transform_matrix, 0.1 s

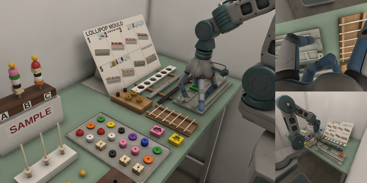R 450 -39 934, 0 2 -100, 81 59 1, 55, tips 0 -37 158, 129 0 133, 0 37 158, 23 0 99. Base. Camera 125 749 1434, 52 -67 -52, -77 -63 4
matrix: -0.586 0.811 -0.002 0.450 0.810 0.585 0.019 -0.039 0.017 0.009 -1.000 0.934; gripper: 0.055; thumb: 0.000 -0.037 0.158; index: 0.129 0.000 0.133; middle: 0.000 0.037 0.158; ring: 0.023 0.000 0.099
base: 0.000 0.000 0.000

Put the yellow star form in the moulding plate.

matrix: -0.667 0.745 -0.004 0.438 0.745 0.667 0.019 0.010 0.017 0.009 -1.000 0.934; middle: 0.000 0.037 0.159
